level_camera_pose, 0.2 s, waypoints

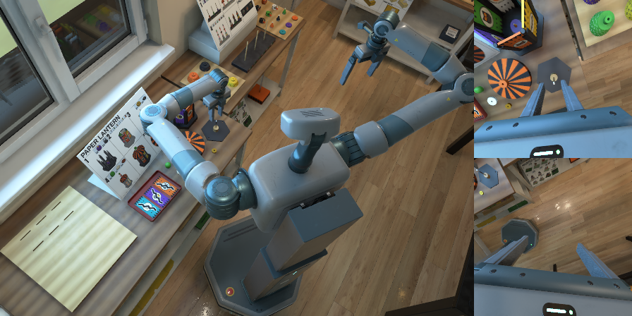R 583 1015 984, 0 100 0, 91 0 42, 128. L 23 1364 1006, 0 100 0, 73 0 68, 43. Base. Camera 1490, 8 87 49, 100 -9 0
R646754496500600500591500542128 L506841501500600500573500568043 B500500500

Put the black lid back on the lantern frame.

L507844501500600500570500571043
